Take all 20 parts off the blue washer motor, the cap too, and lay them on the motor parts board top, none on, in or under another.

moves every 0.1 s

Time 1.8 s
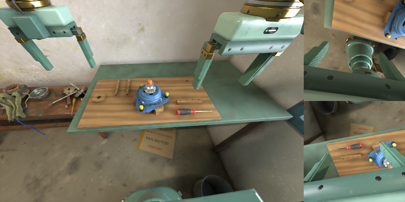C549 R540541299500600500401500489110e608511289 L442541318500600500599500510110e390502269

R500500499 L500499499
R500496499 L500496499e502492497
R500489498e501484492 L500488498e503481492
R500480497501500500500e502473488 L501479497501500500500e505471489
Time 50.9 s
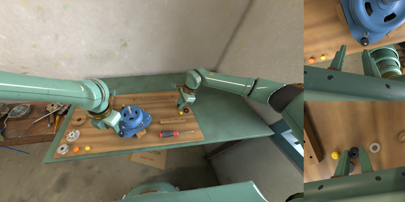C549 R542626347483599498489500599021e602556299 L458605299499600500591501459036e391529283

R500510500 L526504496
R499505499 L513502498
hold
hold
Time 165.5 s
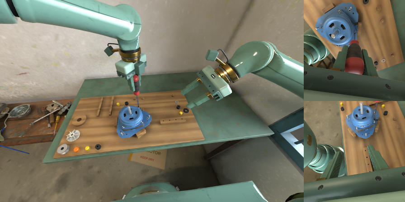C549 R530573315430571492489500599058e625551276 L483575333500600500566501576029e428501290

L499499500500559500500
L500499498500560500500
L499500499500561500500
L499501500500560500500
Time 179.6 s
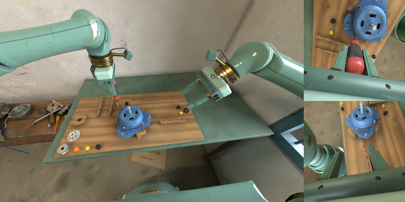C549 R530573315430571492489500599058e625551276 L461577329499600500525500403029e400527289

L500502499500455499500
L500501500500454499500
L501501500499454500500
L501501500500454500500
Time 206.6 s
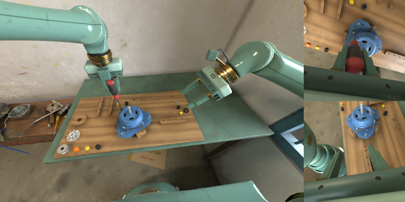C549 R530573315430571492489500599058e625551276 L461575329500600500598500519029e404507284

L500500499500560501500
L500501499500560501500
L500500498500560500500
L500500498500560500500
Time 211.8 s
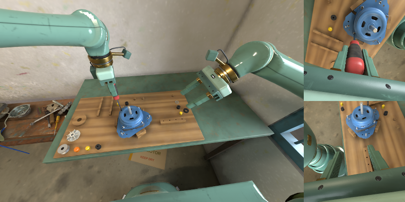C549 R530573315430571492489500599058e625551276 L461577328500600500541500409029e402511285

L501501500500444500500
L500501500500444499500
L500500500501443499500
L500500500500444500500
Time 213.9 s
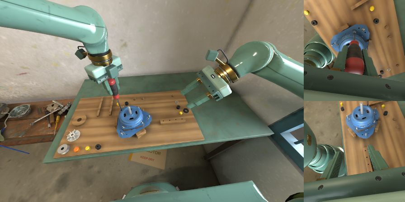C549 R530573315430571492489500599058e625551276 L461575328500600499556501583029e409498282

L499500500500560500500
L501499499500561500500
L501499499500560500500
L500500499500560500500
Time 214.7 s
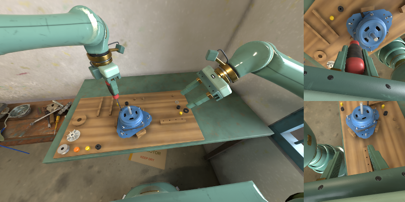C549 R530573315430571492489500599058e625551276 L461575328500600500560500420029e400518287

L499500499500561500500
L499500499500560501500
L500500499500560501500
L500500499500561500500
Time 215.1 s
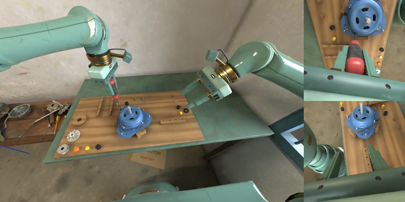C549 R530573315430571492489500599058e625551276 L460575328500600500475500403029e399527288

L500499500500560500500
L500499500500560500500
L500500500500560501500
L500500500500560501500
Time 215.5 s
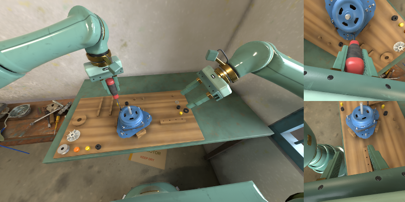C549 R530573315430571492489500599058e625551276 L460575328500600500409500459029e400535290

L500500499500560500500
L500500499500560500500
L500500500500561500500e504511502
L501499500500561500500e502502501
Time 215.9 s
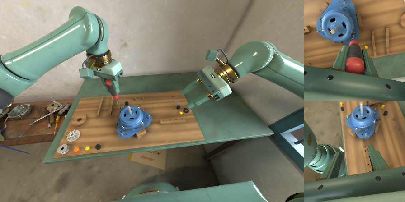C549 R530573315430571492489500599058e625551276 L460575328500600500411500546029e402542291

L501499500500560500500e501500501
L501499499500560500500e501499501
L500499499499560501500
L500499500500560501500
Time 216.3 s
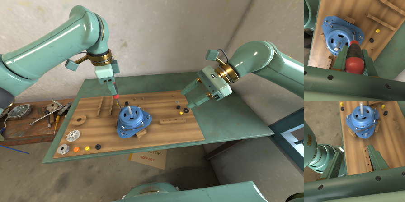C549 R530573314430571492489500599058e625551276 L461575328500600500470500595029e402543291

L501500500500556500500
L501500500500535500500
L500500499500513500500
L500499499500502500500
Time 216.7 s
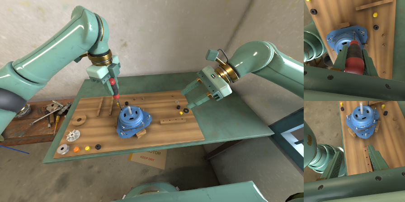C549 R530573315430571492489500599058e625551276 L461575328500600500534500594029e404548292

hold
hold
L501501499
L501502499
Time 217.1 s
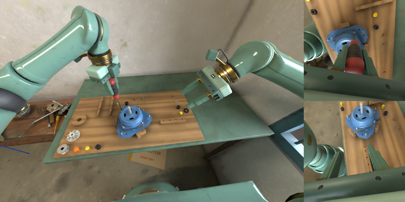C549 R530573315430571492489500599058e625551276 L461575328500600500534500594029e404548292

L501505499
L500507500500499500500
L500505500500493500500
L500502500500484500500
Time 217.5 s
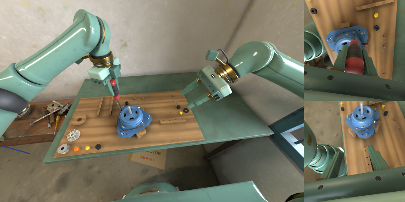C549 R530573315430571492489500599058e625551277 L461577329500600500532500595029e404548292

L500501500500469499500
L499501499500454499500
L499501499501446500500
L500501499500444500500
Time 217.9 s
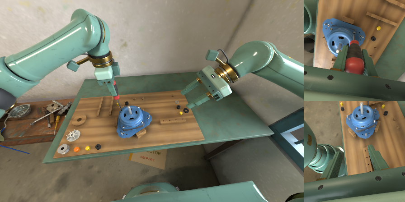C549 R530573315430571492489500599058e625551276 L461576328500600500470500595029e402542291

L500501499500445500500
L500501499500445500500
L500501499499445500500
L500501499499445499500
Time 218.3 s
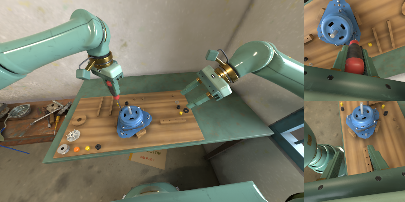C549 R530573315430571492489500599058e625551276 L461576328500600501410500544029e400533290

L500501498499445499500
L500501498499445499500
L501501499499445499500
L501500499499445499500
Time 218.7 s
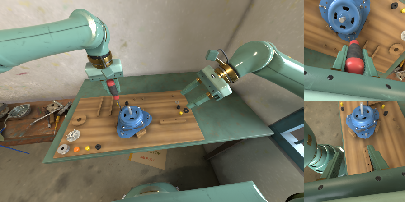C549 R530573315430571492489500599058e625551276 L461576328500600501407500464029e400525288

L502501499499445499500
L502500499499446499500
L501500499500445499500
L501500499500445499500
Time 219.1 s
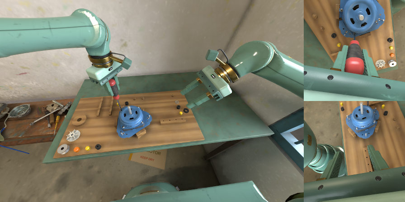C549 R530573315430571492489500599058e625551276 L461576328499600501462500407029e401517287

L501501500500445499500
L501501500500445499500
L501501500500445499500
L501500500500446499500
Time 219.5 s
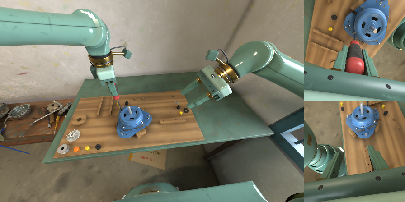C549 R530573315430571492489500599058e625551276 L461576328499600500542501409029e404509285

L500501500500445499500
L500501500500445499500
L501500500500445499500
L501501500500445499500
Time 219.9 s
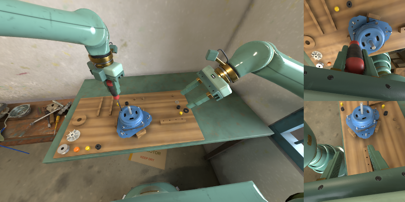C549 R530573315430571492489500599058e625551276 L461577329499600500595501469029e408502283

L501501500500446499500
L501501499501446499500
L501500499501445499500
L500501500500445499500
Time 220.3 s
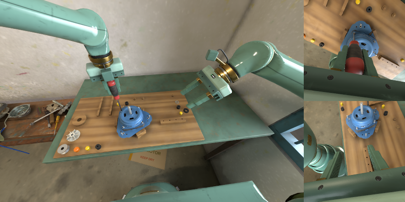C549 R530573315430571492489500599058e625551276 L461577328499600500588501548029e413494281

L500501500500446499500
L501501500500446499500
L501500499500445500500
L501500500500449500500
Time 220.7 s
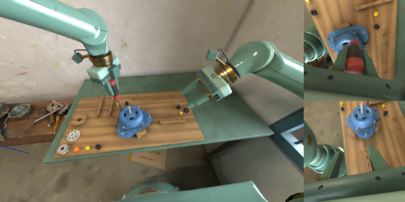C549 R530573315430571492489500599058e625551276 L461577329500600499526501597029e421487278

L500500500501468500500
L500500499501489500500
hold
L500500500
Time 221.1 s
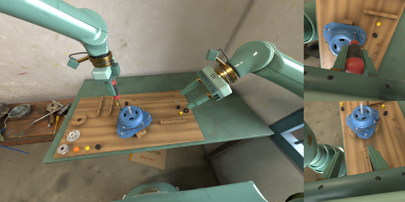C549 R530573315430571492489500599058e625551276 L460577328500600500497500600029e424485277

L500499500
L500494500500507500500e491503500
L500489499500516500500e481508502
L499492497500532500500e465522507
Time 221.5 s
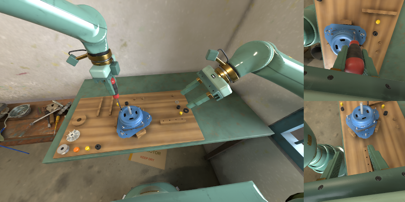C549 R530573315430571492489500599058e625551276 L461574328500600500508500600029e420486277

L497497495500546500500e454538512
L494500493500552500500e456543511
L492500490500552500500
L493500484499552500500
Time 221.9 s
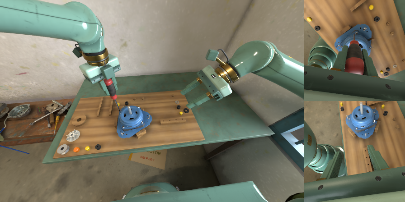C549 R530573314430571492489500599058e626551276 L459574325500600500573500569029e404501280

L495499480499553500500
L497500478500553500500
L500500476500553500500
L506500476500553501500
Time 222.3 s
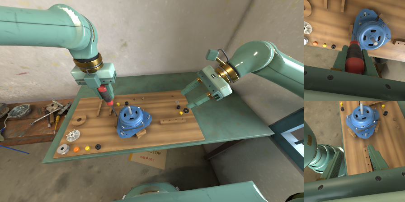C549 R530573314430571492489500599058e626551276 L457574316500600500600500497029e395508279

L510500477500553501500
L513500481499553501500
L514501485499553500500
L514502489499553500500
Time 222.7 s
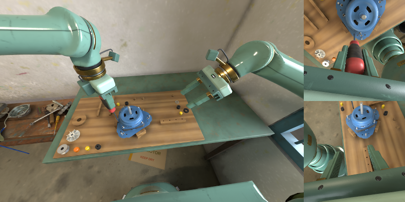C549 R530573314430571492489500599058e625551276 L461574309500600500575500433029e394514281

L513502492500553500500
L510502495500553500500
L506503497500549501500
L502502499500531500500
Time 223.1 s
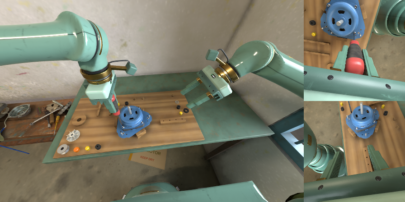C549 R530573314430571492489500599058e625551276 L466575306500600500506500400029e396521285

hold
hold
hold
L500501500
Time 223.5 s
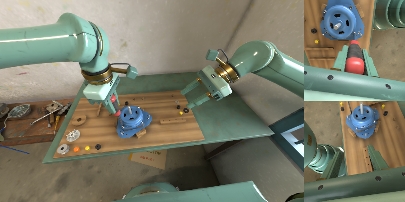C549 R530573314430571492489500599058e625551276 L467575306500600500488500401029e396523286

L501504501
L501507501
L500507500
L500506499501497500500
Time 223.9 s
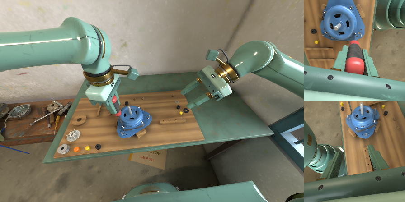C549 R530573315430571492489500599058e625551276 L467577307500600500488500401029e397524286

L500504500500490500500
L499502501500478500500
L499501500500466500500
L499501499501457500500
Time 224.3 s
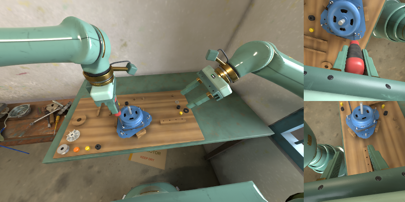C549 R530573314430571492489500599058e625551276 L467576306500600500525500403029e397520285

L500501499501454500500
L500501500500454500500
L500501500499454500500
L499501500500454500500
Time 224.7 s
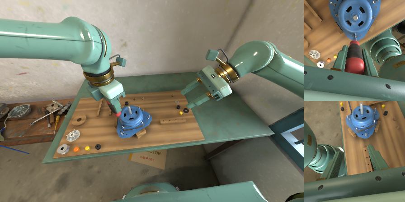C549 R530573315430571492489500599058e625551276 L467577306500600500581500441029e398512283

L499500499500455500500
L499500499500464500500
L500500500500482500500
hold
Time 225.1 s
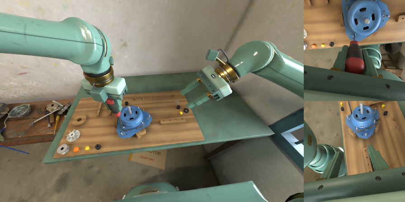C549 R530573314430571492489500599058e625551276 L466577306499600499597500478029e400507282

hold
hold
L500497500501507499500
L500495500501516499500
L500496499500533500500
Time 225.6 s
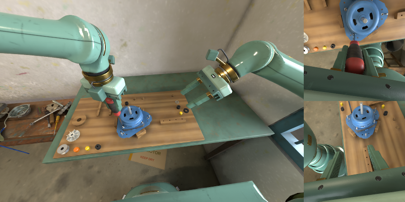C549 R530573314430571492489500599058e625551276 L466576306500600500594500467029e399508281

L500498499500549501500
L500499499500556501500
L500500499500557500500
L500500499500557500500
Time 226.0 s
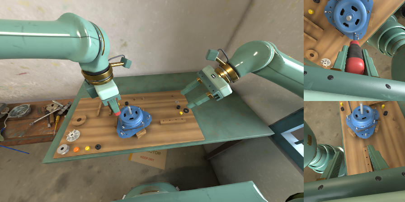C549 R530573314430571492489500599058e625551276 L467575306500600500553500415029e397516284

L500500499500557501500
L500500499500558501500
L500500499500558501500e499525506
L500500499500558500500
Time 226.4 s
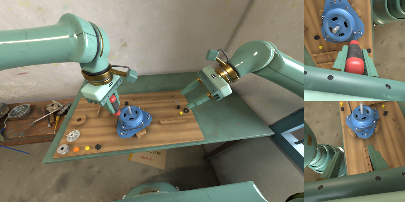C549 R530573314430571492489500599058e625551276 L466575306500600500470500404029e396525286

L500500500500557500500
L500499500500557500500
L500500499500557501500
L500500499500557501500e504523504
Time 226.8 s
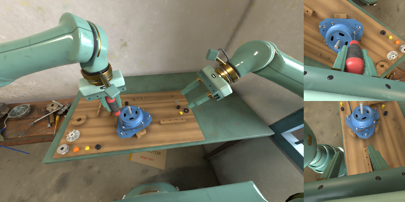C549 R530573314430571492489500599058e625551276 L466575306500600500405500469029e397534288

L500500499500557500500
L500500500500558500500e503514502
L500500499500558501500e501505501
L500499499500557501500e502500501
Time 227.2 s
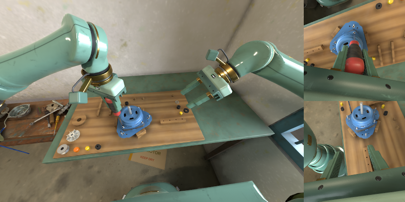C549 R530573314430571492489500599058e625551276 L466575306500600500415500552029e399541289

L500499499500557500500e500500500
L500499499499557500500e500500500
L500499499499557500500e500500500
L501499499500558500500
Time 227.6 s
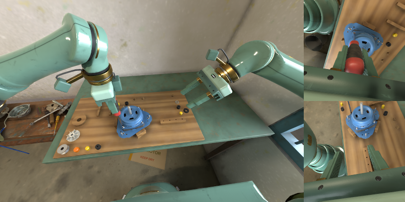C549 R530573314430571492489500599058e625551276 L467575306500600500483500599029e399541289

L500500499500554500500
L500500500500534500500
L500500500500513500500
hold
